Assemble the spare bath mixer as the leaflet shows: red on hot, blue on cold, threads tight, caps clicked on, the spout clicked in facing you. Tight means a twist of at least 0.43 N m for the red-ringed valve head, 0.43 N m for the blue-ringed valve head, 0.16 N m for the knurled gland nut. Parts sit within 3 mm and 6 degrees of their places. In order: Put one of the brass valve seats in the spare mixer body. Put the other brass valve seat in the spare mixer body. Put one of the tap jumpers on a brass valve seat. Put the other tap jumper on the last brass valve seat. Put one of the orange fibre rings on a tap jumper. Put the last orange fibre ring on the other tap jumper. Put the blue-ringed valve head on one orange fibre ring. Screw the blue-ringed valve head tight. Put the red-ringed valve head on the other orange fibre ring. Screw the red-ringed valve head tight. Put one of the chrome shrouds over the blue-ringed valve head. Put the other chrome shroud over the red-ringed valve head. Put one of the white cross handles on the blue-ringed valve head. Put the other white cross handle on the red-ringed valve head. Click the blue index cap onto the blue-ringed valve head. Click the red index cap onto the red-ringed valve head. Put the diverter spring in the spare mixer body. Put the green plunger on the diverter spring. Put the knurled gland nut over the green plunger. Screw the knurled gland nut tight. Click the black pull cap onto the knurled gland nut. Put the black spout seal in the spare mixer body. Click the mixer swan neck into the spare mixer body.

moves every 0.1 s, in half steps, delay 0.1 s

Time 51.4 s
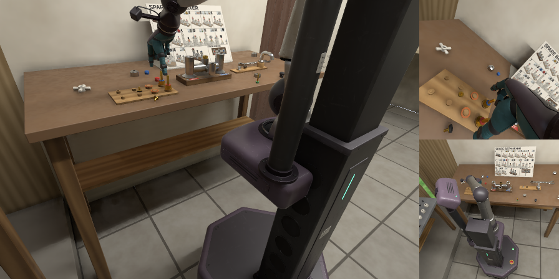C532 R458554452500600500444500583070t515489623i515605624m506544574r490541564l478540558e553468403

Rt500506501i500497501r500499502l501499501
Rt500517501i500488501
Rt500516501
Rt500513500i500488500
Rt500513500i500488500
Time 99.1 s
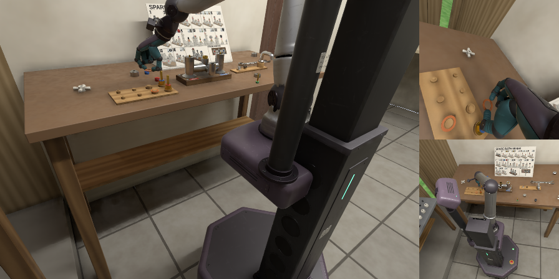C532 R449560464500600500409500541012t517527606i518565607m507543567r490541560l478540554e552473427

R598416586500526500500
R616426592500528500500
R630442593500530500500
R639454593500532500500
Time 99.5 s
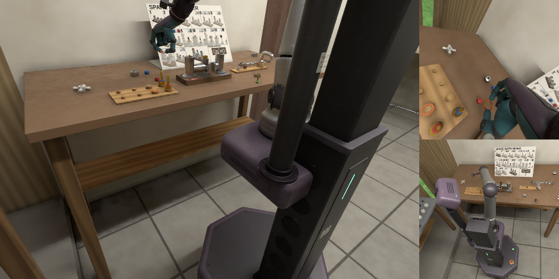C532 R462546477500600500415500553012t517527606i518565607m507543567r490541560l478540554e559470418

R647468591500534498500
R650480590500534498500
R652494588500534498500
R651504586500534500500
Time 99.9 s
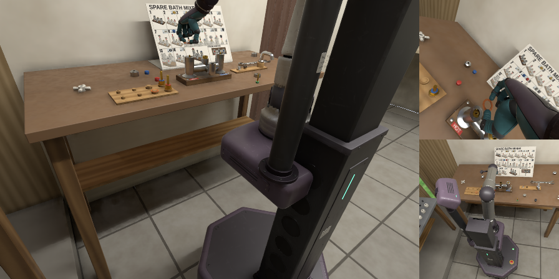C532 R484541492500600500426500567012t517527606i518565607m507543567r490541560l478540554e561469409

R641518578500532500500
R624528566500528500500
R596536550502520500500e519504518
R565540532502514500500
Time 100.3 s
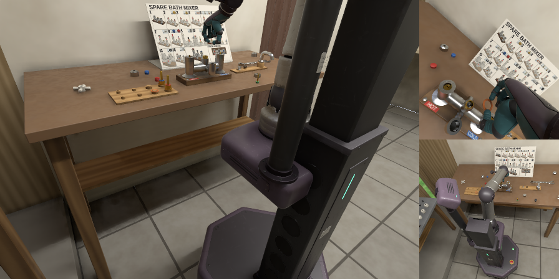C532 R506543505500600500439500579012t517527606i518565607m507543567r490541560l478540554e562469408

R539532518
R518518506500504498500
hold
hold
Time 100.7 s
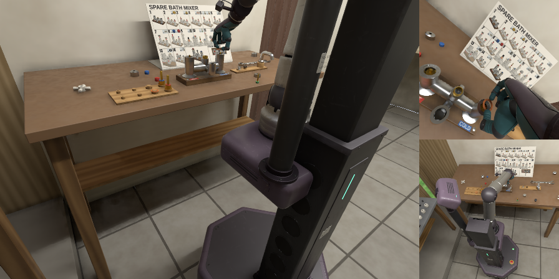C532 R515549509500600500443500582012t517527606i518565607m507543567r490541560l478540554e564469410

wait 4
R500494498
hold
hold
R500496498
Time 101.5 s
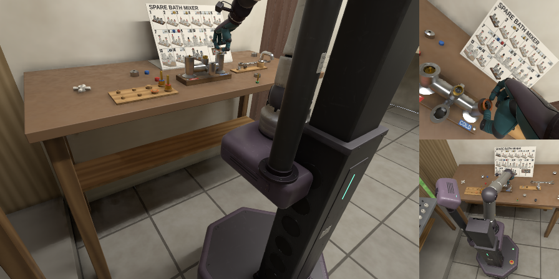C532 R515550509501600500444501583012t517527606i518565607m507543567r490541560l478540554e564469411

R500500498
R501504498
R501508498
R502508500
R500506500
